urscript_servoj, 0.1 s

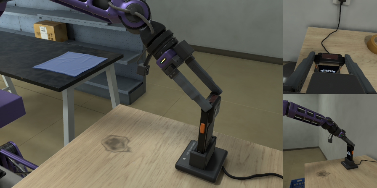R joints -14 39 1 68 -28 26 35, 790 151 187, 77 -1 -64, -1 -100 0, 69. Torso joints 55. Camera 918 -371 468, -44 77 -46, 87 50 -1
servoj([-0.2499, 0.6886, 0.0094, 1.1796, -0.4878, 0.4544, 0.6088])
rq_move(36)
set_torso([0.055])

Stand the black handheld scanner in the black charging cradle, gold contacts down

servoj([-0.2563, 0.6909, 0.0011, 1.1888, -0.4922, 0.4421, 0.6185])
rq_move(67)
